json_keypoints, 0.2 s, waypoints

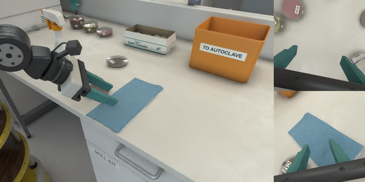R 742 -174 951, 69 21 -70, 16 -98 -13, 51. L 633 291 1098, 0 0 -100, 0 -100 0, 110. Camera 750 -605 1286, 13 78 -61, 99 -17 -1
{"right": {"points": [659.4, -198.6, 1034.8, 736.2, -139.3, 955.8, 747.8, -208.7, 946.8]}, "left": {"points": [633.1, 291.0, 1217.8, 632.8, 226.0, 1097.8, 632.7, 356.0, 1097.7]}}

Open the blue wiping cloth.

{"right": {"points": [639.8, -222.7, 1022.1, 716.6, -151.5, 955.8, 737.1, -209.3, 946.6]}, "left": {"points": [632.8, 290.3, 1217.9, 632.7, 225.3, 1097.9, 632.8, 355.3, 1097.9]}}
